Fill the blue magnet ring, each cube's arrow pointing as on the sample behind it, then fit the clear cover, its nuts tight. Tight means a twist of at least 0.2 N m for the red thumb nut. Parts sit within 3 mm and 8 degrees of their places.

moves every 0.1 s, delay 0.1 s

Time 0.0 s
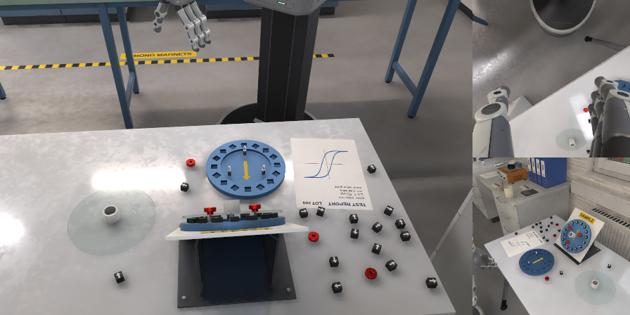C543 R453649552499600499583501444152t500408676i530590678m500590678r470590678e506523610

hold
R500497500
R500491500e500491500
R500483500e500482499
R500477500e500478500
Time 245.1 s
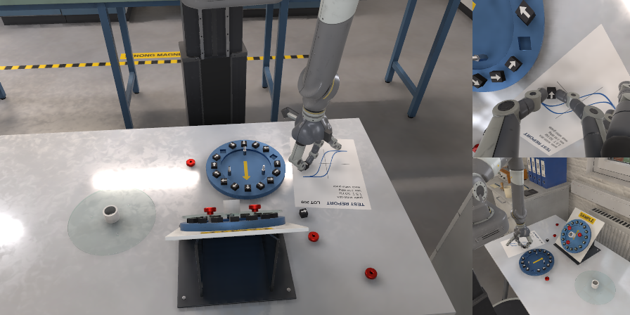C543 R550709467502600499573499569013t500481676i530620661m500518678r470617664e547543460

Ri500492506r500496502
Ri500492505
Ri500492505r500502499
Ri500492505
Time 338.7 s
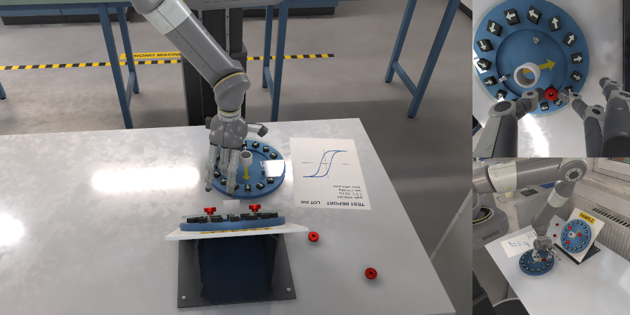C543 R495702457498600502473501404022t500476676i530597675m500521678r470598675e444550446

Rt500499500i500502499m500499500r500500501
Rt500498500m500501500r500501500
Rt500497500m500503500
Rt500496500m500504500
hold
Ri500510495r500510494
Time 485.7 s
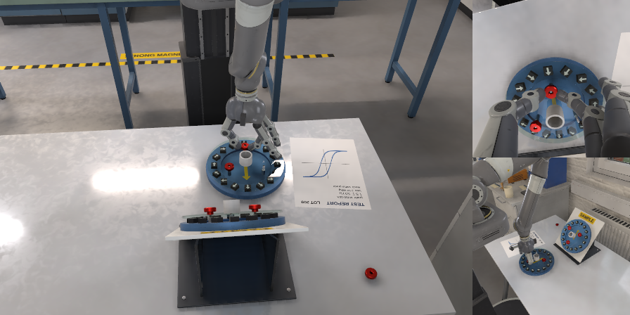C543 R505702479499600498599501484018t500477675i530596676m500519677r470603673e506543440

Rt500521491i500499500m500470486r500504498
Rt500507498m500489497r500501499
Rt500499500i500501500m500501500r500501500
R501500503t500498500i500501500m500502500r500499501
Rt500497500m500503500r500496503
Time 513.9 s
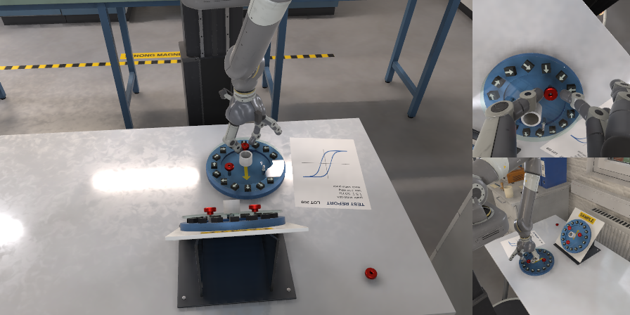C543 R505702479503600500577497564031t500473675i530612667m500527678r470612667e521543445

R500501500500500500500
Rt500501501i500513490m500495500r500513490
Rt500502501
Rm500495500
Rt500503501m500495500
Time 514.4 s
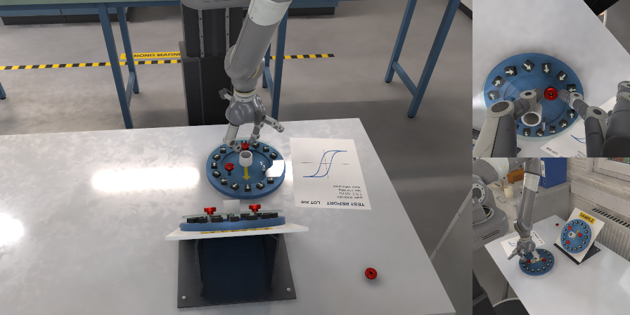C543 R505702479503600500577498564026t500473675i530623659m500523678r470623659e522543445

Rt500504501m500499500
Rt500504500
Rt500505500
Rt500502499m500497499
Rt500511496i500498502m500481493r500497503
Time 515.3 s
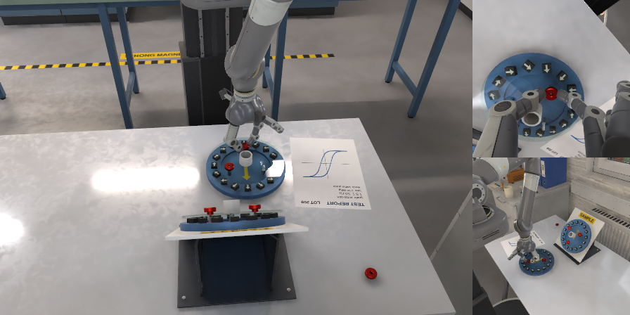C543 R505702479503600500577498564019t500478675i530619662m500520678r470618662e522543445

Ri500492506r500492506
Ri500492505r500492505
Ri500492505r500492505
R500500500500505500500i500492505r500492505
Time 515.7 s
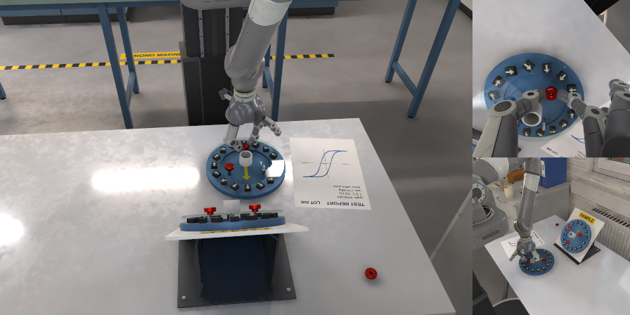C543 R505702479503600500577498564019t500478675i530609669m500520678r470609669e522543445

R500500500500509500500i500492505r500492505
R500500500500511500500i500492504r500493504
R499500500500511500500
R499500500500507499500
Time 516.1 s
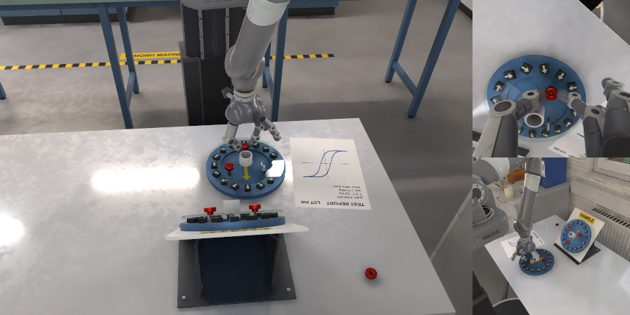C543 R505702479502600500584498554019t500478675i530599674m500520678r470600674e520543444

Ri500496501
hold
hold
R499500500500504500500
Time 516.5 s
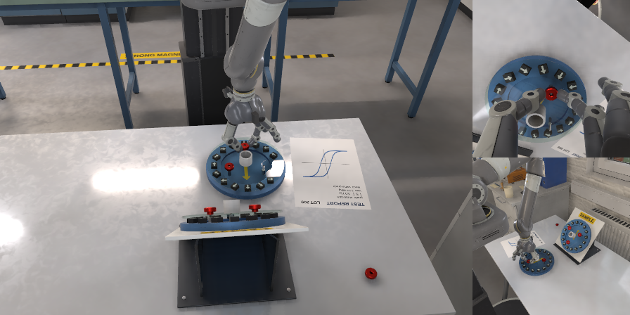C543 R505702479503600500586497551019t500478675i530595676m500520678r470599675e518543443

R499500500500507500500
R499500500500509500500e490500497
R500501500500508500500e490501497
R500501499500505500500
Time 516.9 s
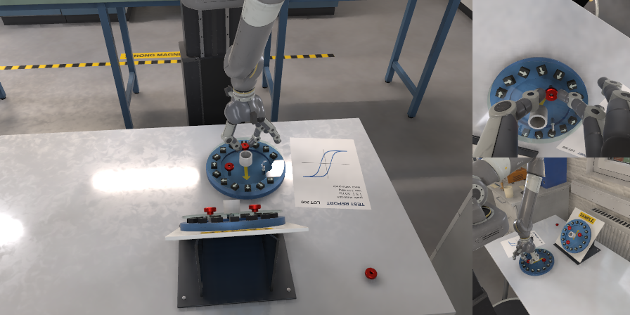C543 R504702480503600499590498544019t500478675i530594676m500520678r470599675e516543443

hold
hold
Rt500520492m500468485r500499500
Rt500507498m500488496
Rt500499500m500501500r500501500
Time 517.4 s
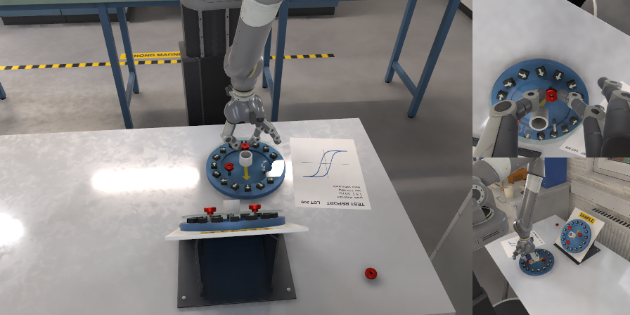C543 R504702480503600500591498541019t500478675i530594676m500520678r470598675e514543442

Rt500498500m500502500r500501500
Rt500497500m500502500
Rt500496500m500503500
Rt500493501i500514493m500505500r500512492
Rt500491501i500520489r500519488
Rt500491501r500519487
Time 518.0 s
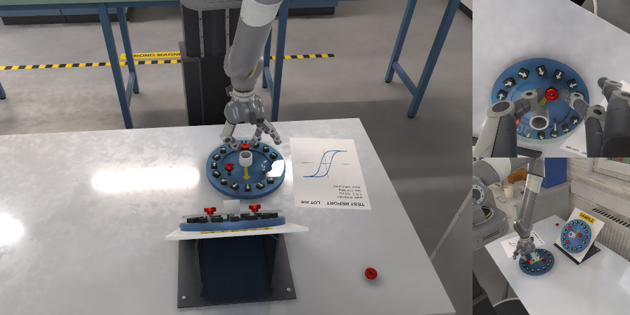C543 R504702480503600499591498541028t500475675i530597675m500526678r470601674e514543442

Rt500491501i500517488r500514489
R500499500r500506495
R500491500t500494501i500509493r500503497
R502482499t500500501i500505496m500499500r500503497
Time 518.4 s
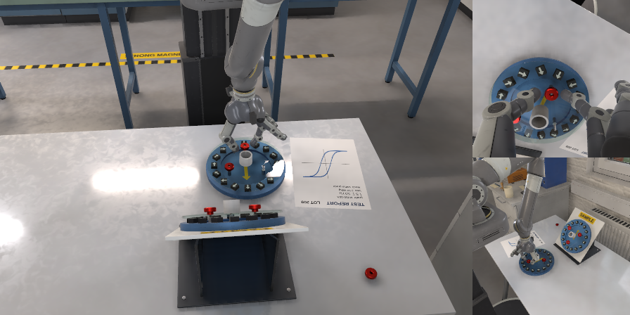C543 R504702480503600499591498541039t500467675i530619661m500529678r470618663e515543442

R507477492t500504500r500505495
R513479482500499500500t500505500
R520486472i500501499
R525493465500498500500
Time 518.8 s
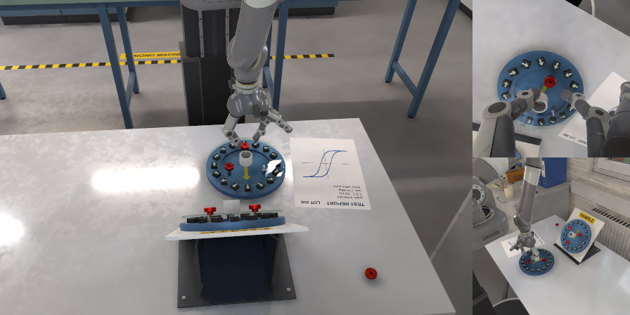C543 R507693476503600499591498542037t500467676i530624658m500528678r470623658e515531446

R528496460500498501500
R529497458500498501500
R530498458500497500500
R529499459500497500500
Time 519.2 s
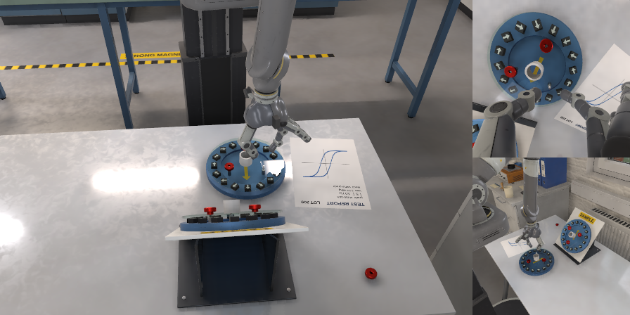C543 R519691459502600499590499544035t500469676i530624657m500528678r470624657e520525451

R529498460500498500500
R531497461499498500500
R531499461499497500500
R529501461500497501500
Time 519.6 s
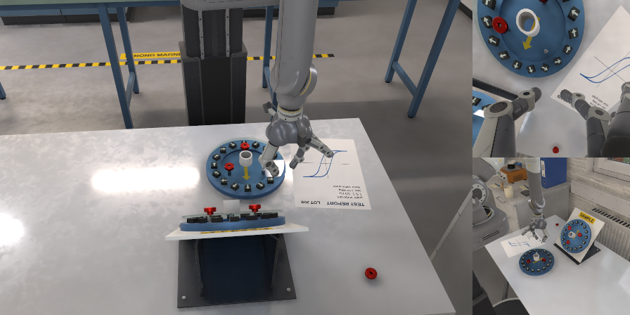C543 R533690441502600499588499548035t500469676i530625657m500528678r470624657e523525453

R528500460500498501500e511511499
R527498460499497500500e510511499
R527496458499497500500e507513498
R527496457499497500500e506515497
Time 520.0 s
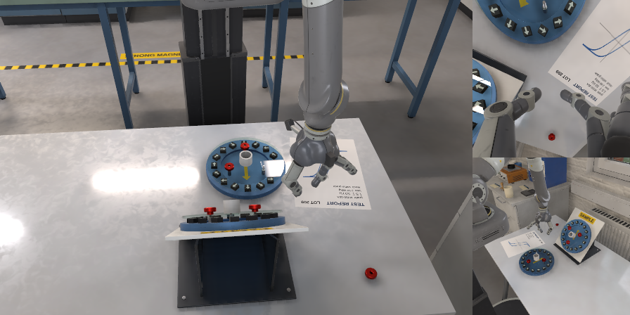C543 R545690423501600499586500552035t500469676i530625657m500528678r470624657e528529452

R528495457e507517497
R528495459499498500500
R528496460499497500500
R528496461
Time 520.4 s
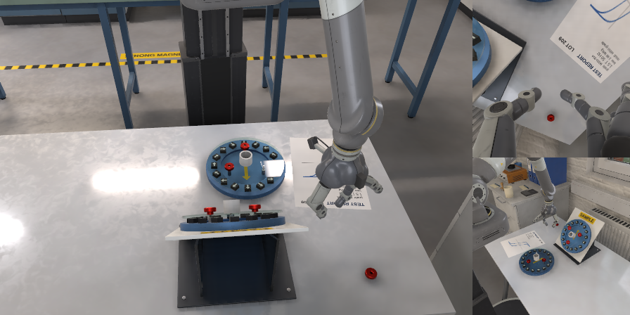C543 R557688405500600499584500555035t500469676i530625657m500528678r470624657e531537451

R525498464500498500500
R523500467
R521500470499499500500
R520499472
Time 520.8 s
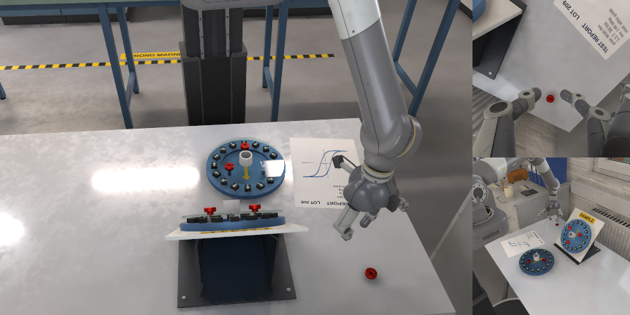C543 R569687389500600499582500557035t500469676i530625657m500528678r470624657e533550449

R518501475499499500500
R514505479
R509510486499499499500
R505513493
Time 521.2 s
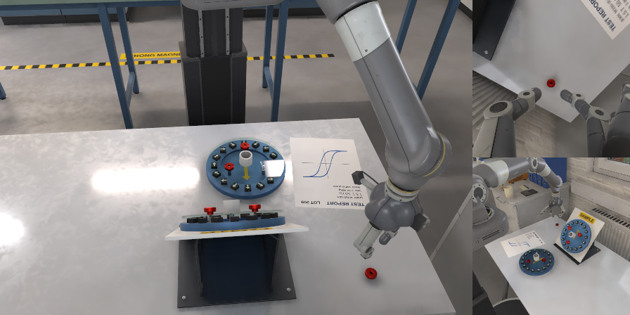C543 R577687378499600499581501558035t500469676i530625657m500528678r470624657e535566448

R502509498
hold
hold
R500500500
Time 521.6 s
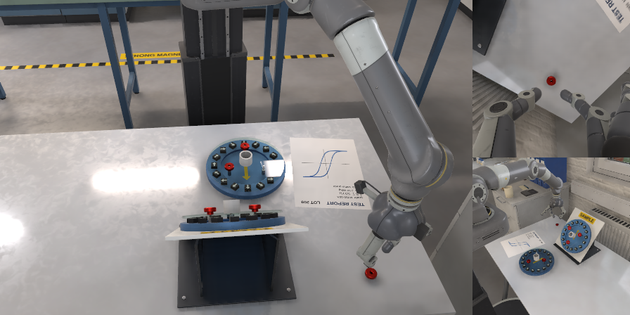C543 R578691376500600498581501559035t500469676i530625657m500528678r470624657e535573449

hold
hold
R500505500e502506501
R500513500e502514501
R500521500e500522500
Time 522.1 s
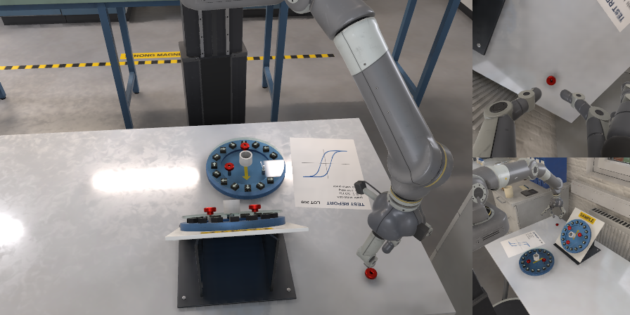C543 R578692376500600498581501559035t500469676i530625657m500528678r470624657e536574449

R500525500e499526500
R499519500e500520500
R499512500e501511500
R500512499e500512499
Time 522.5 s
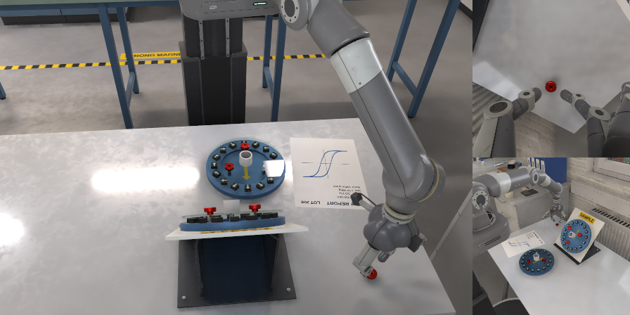C543 R578701376500600498581501559035t500469676i530625657m500528678r470624657e535584449

R500514501e501513499
R500508500e500507499
hold
hold
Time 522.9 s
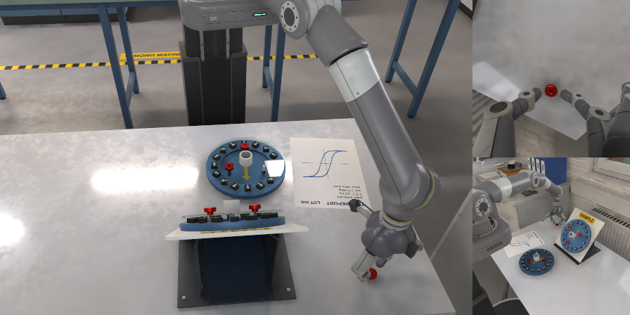C543 R578706376500600498581501559035t500469676i530625657m500528678r470624657e536588449

hold
hold
R500504500
R500507500
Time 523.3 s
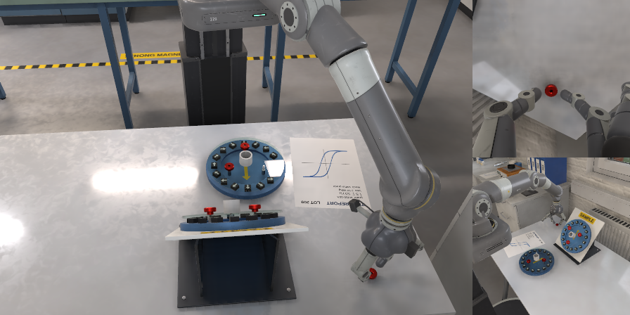C543 R578706376500600498581501559035t500469676i530625657m500528678r470624657e535588449

R500508500
R500506499
R500504500
R500503500
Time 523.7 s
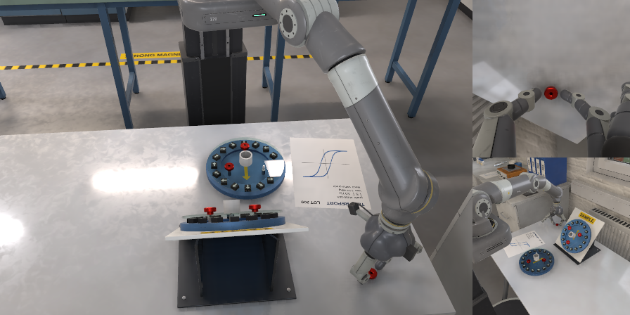C543 R578709376500600498581501559035t500469676i530625657m500528678r470624657e535592449

R500503500
hold
hold
Rt500504500m500495500
Rt500505500
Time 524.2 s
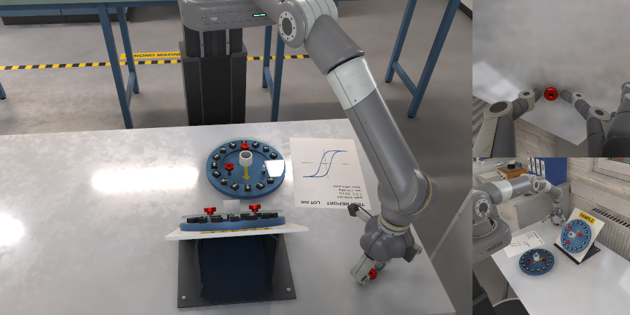C543 R578710376500600498581501559035t500469676i530625657m500528678r470624657e535593449

Rt500505500m500494500
Rt500505500m500494500
Rt500505500m500495500
Rt500505500m500498500
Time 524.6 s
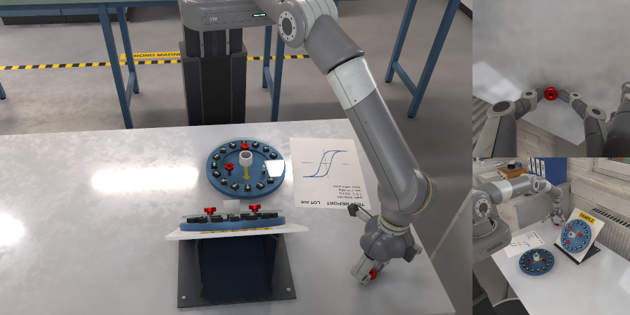C543 R578710376500600498581501559024t500474676i530625657m500522678r470624657e535593449

Rt500502499i500499501m500495498r500499501
R500499500t500505498i500495505m500491497r500496504
R500491501t500506497i500493506m500488495r500493506
R501481501i500493506m500489496r500492506
R501472501500498500500t500507498i500492506m500489496r500492506
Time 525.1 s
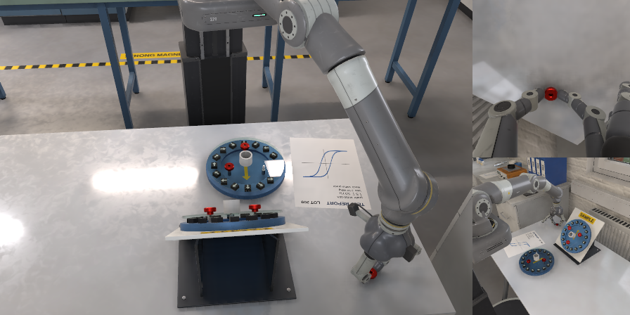C543 R578709376500600498581501559022t500476676i530621660m500521678r470621660e535591449

R499469503500496500500i500492506r500492506
R491473511500494500500i500492506r500492505
R484479520501493501500i500492505r500492505
R478486527501492501500i500492505r500492505
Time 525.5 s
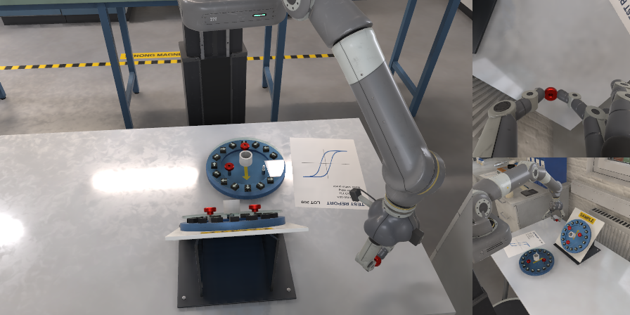C543 R577697378501600497577501563021t500476676i530612667m500520678r470611667e535574449

R473494533501491500500i500493504r500492505
R470500538501489500500i500493504r500492505
R469500541501488501500i500494503r500491504
R471499541501488501500
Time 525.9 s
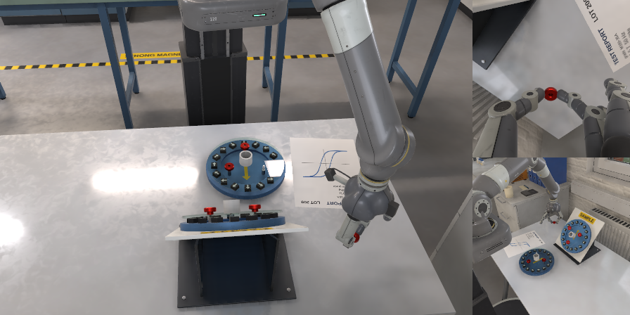C543 R565693392501600498567501574021t500476676i530603673m500520678r470602673e530554450

R473499539501488500500i500496502r500495502
R473500539501487500500
R472501540501487501500i500496501
R472501540501487501500e494481507
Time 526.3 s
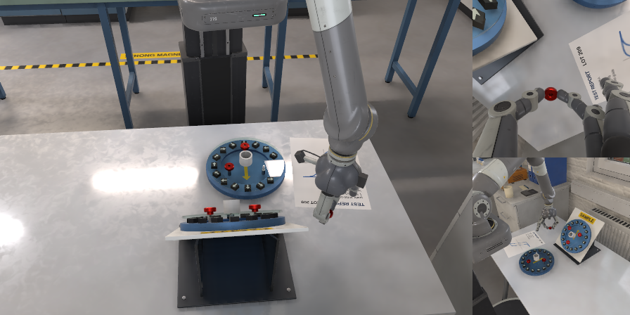C543 R553693409501600498552501585021t500476676i530598675m500520678r470595676e524541452

R474501539501487500500
R474500537501487500500
R473500536501488501500
R474500535500489501500
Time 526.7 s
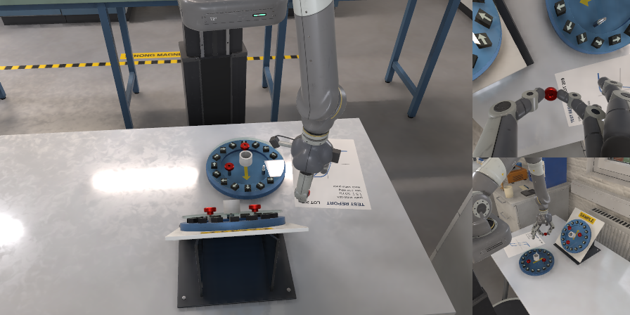C543 R541693426501600499533501594021t500476676i530595676m500520678r470595676e521533455

R475501535501490500500
R476501533501491500500
R477500529501492501500
R481499526501494501500
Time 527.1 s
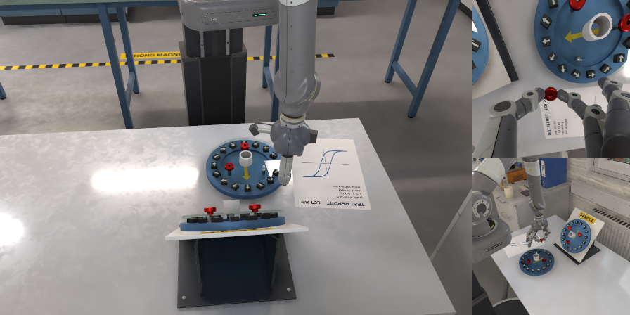C543 R530694441501600499518501598021t500476676i530595676m500520678r470595676e520529457

R483500524500495500500
R484501522500495500500
R486502520501496500500
R489504517
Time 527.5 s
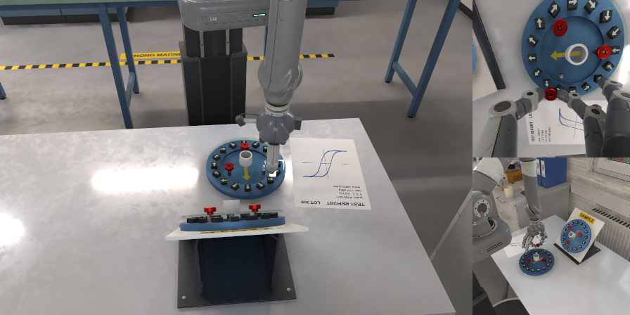C543 R522694452501600499509501600021t500476676i530595676m500520678r470595676e522527459

R491507513500499501500
R494509507
R497510503
R498507501
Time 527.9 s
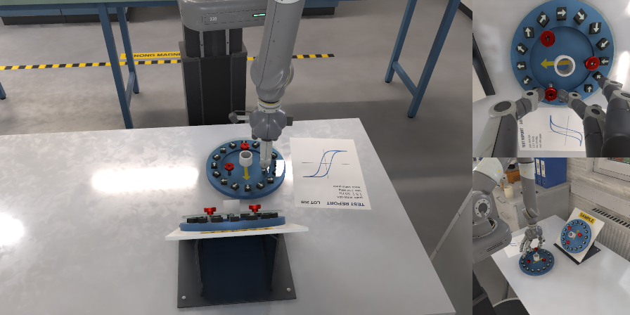C543 R518696458500600500507500600021t500476676i530595676m500520678r470595676e526530459

R500503500
hold
hold
hold
